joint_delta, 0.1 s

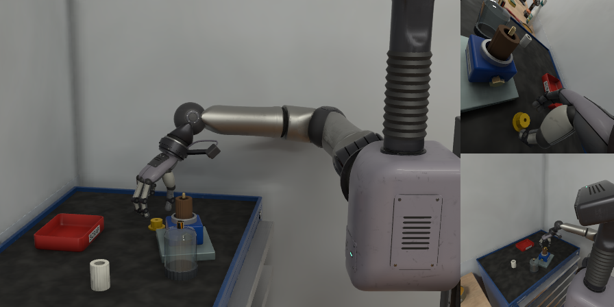R joints 151 88 34 100 -70 -62 -31, 464 -346 42, 0 0 -100, 79 61 0, 44, tips 12 11 104, 20 68 105, 5 68 105, -8 34 55. Torso joints 772. Base. Camera 331 1065 532, -1 -97 -25, -100 1 0

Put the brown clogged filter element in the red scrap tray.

R562493549522456423641502t500499500i500501500m500501500r500499500
